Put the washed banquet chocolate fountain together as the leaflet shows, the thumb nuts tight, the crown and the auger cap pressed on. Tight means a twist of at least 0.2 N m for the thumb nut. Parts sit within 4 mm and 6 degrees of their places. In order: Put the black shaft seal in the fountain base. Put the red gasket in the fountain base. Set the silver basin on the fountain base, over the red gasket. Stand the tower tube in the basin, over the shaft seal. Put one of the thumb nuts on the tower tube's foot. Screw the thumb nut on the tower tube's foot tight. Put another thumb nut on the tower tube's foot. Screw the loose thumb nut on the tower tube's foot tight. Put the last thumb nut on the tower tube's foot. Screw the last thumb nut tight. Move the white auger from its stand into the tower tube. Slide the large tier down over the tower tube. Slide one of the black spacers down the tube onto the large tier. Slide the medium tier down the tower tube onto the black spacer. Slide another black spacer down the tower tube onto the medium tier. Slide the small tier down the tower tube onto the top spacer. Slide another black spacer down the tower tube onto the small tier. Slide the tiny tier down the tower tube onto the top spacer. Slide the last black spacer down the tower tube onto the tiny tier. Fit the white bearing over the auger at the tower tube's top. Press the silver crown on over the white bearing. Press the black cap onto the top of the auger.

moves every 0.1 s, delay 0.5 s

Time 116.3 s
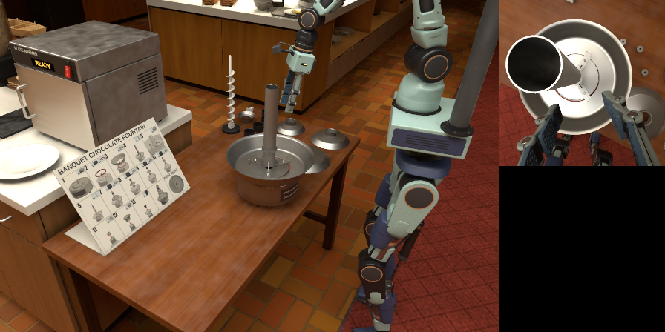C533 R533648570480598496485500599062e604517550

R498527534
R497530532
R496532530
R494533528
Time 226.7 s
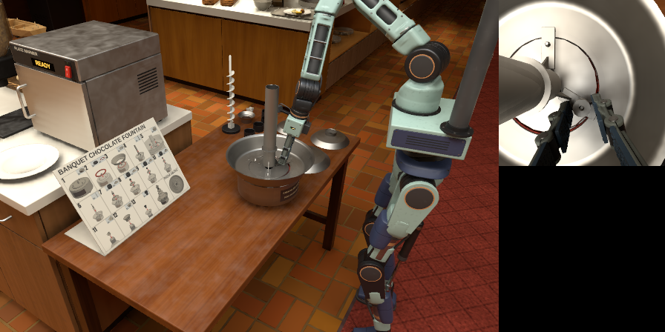C533 R532700566480598506530500595031e572552591

R500500502500467500500
R500500502500467500500
R499500501500466500500
R499500501500466500500
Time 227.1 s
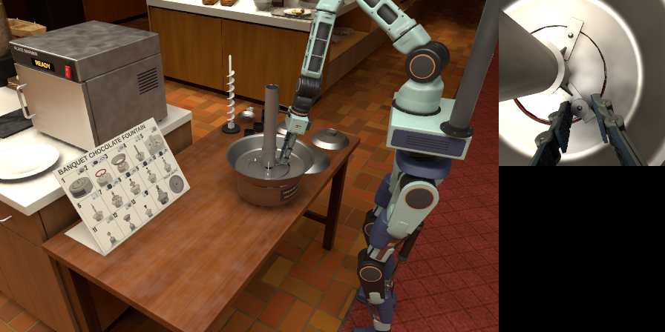C533 R533700567479598496485500599031e572549587

R499500501500466500500e493502489
R499500501500469500500
R499500500500475500500
R500501501501483500500
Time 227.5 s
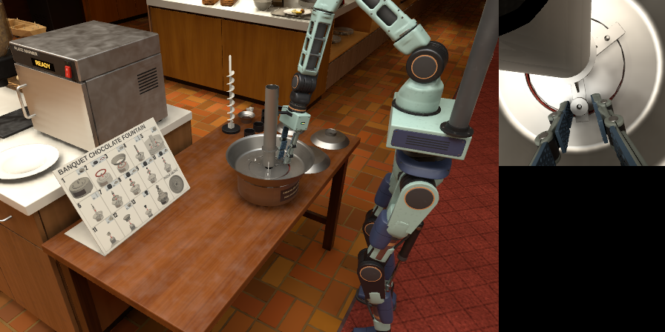C533 R533700568483598486439500579031e570548581

hold
R500500500500498500500
hold
hold
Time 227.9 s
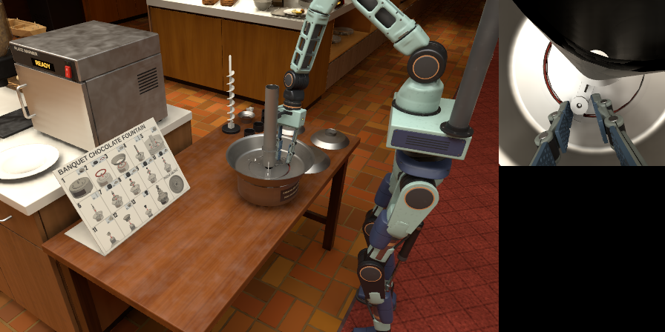C533 R533700569491598480410501543031e567549578

R499500500500501500487
hold
R500500500
hold
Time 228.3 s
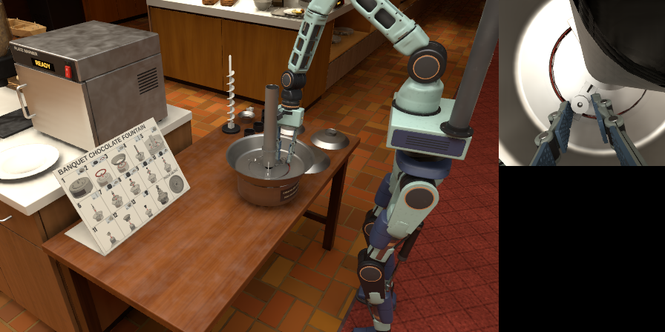C533 R533700569493598480407501536031e567549578

hold
hold
hold
hold
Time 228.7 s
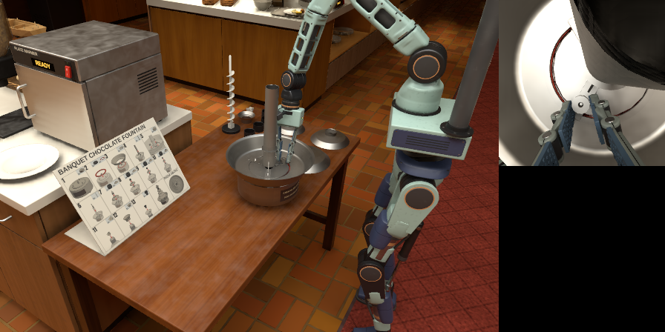C533 R533700569493598480407501537024e567549578

R498500501500508501500
R499500500500517501500
R499500500500525500500
R499500499500531500500
R498500500500534500500
R498500500500534500500
R498500501500526500500
